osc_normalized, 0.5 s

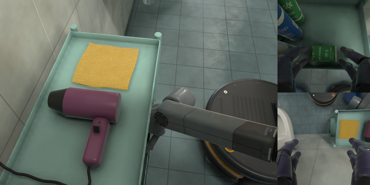R 731 -10 1100, 0 0 -100, 0 100 0, 151, tips 22 -87 176, 22 87 176, -22 87 176, -22 -87 176. L 604 268 500, 47 0 -89, 0 -100 0, 98, tips 22 59 176, 22 -58 176, -22 -61 176, -22 60 176. Camera 538 698 1356, 9 -58 -81, -99 -15 -1

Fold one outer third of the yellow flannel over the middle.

[0.000, -0.001, 0.000, 0.000, 0.000, 0.000, -1.00, 0.000, 0.000, 0.000, 0.000, 0.000, 0.000, 0.000, 0.000, 0.000, 0.000, 0.000, 0.000, -0.574, -0.010, 0.316, -0.012, -0.005, 0.148, -0.12, 0.000, -0.059, 0.000, 0.000, 0.061, 0.000, 0.000, 0.066, 0.000, 0.000, -0.065, 0.000]
